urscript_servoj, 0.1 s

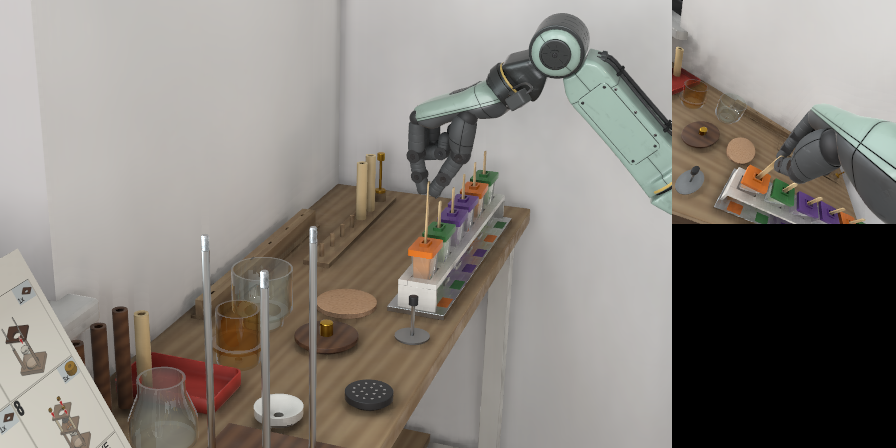R joints -60 -6 142 -10 -90 11, 303 353 182, 10 13 -99, 70 70 16, 0, tips 19 49 148, 22 64 150, 8 54 76, -14 52 67. Torso joints 653. Base. Camera -1054 955 681, 88 -30 -35, -32 -95 1
servoj([-1.0472, -0.1128, 2.4866, -0.1681, -1.5760, 0.1947])
rq_move(255)
set_thumb([0.019, 0.049, 0.148])
set_index([0.022, 0.064, 0.150])
set_middle([0.008, 0.054, 0.076])
set_ring([-0.014, 0.052, 0.067])
set_torso([0.653])
set_base([0.000, 0.000, 0.0000])

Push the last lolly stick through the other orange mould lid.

servoj([-1.0474, -0.1240, 2.4776, -0.1684, -1.5546, 0.1982])
set_thumb([0.022, 0.062, 0.143])
set_index([0.024, 0.051, 0.145])
set_base([0.000, 0.000, -0.0004])
